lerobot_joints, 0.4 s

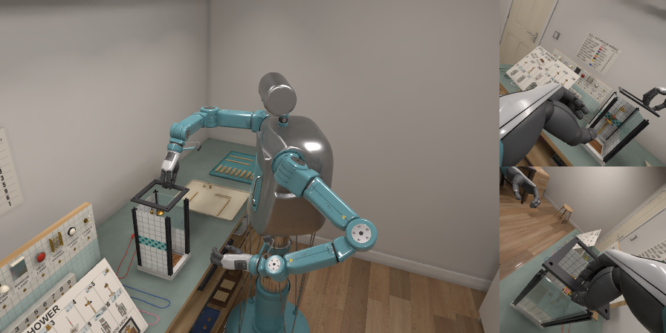R joints 88 28 -84 99 82 -56 7, 474 1 357, 3 4 -100, 43 90 4, 13, tips 14 31 124, 21 58 125, 3 59 125. L joints -66 43 31 125 -18 25 140, 271 317 281, 37 -89 -26, -93 -38 0, 31, tips 15 -24 125, 21 -70 126, 4 -70 126. Torso joints 425. Base. Camera 316 1317 1125, -11 -88 -46, -99 9 6
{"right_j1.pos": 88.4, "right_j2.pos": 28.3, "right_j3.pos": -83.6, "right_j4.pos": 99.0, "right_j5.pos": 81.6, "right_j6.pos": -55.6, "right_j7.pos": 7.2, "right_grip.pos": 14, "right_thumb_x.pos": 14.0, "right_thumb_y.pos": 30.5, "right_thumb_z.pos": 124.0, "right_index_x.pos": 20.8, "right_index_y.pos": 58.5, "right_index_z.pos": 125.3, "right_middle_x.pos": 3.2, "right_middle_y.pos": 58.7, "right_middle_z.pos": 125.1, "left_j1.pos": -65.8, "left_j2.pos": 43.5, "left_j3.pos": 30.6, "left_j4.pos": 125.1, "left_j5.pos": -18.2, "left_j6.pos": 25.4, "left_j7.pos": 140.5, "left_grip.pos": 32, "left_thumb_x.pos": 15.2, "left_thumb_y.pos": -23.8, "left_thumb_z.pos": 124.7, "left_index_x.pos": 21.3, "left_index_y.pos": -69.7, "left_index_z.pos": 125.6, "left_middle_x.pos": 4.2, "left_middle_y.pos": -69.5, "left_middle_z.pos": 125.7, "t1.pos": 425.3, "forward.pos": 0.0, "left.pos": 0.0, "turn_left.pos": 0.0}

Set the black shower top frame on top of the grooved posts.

{"right_j1.pos": 86.7, "right_j2.pos": 28.2, "right_j3.pos": -83.8, "right_j4.pos": 98.1, "right_j5.pos": 81.6, "right_j6.pos": -54.3, "right_j7.pos": 5.6, "right_grip.pos": 0, "right_thumb_x.pos": 15.6, "right_thumb_y.pos": 51.8, "right_thumb_z.pos": 116.9, "right_index_x.pos": 20.6, "right_index_y.pos": 44.6, "right_index_z.pos": 119.0, "right_middle_x.pos": 4.1, "right_middle_y.pos": 49.0, "right_middle_z.pos": 120.3, "left_j1.pos": -65.8, "left_j2.pos": 43.5, "left_j3.pos": 30.6, "left_j4.pos": 125.1, "left_j5.pos": -18.2, "left_j6.pos": 25.5, "left_j7.pos": 140.5, "left_grip.pos": 32, "left_thumb_x.pos": 15.5, "left_thumb_y.pos": -23.7, "left_thumb_z.pos": 124.7, "left_index_x.pos": 21.2, "left_index_y.pos": -69.7, "left_index_z.pos": 125.5, "left_middle_x.pos": 4.2, "left_middle_y.pos": -69.6, "left_middle_z.pos": 125.6, "t1.pos": 425.4, "forward.pos": 0.0, "left.pos": -0.2, "turn_left.pos": 0.0}
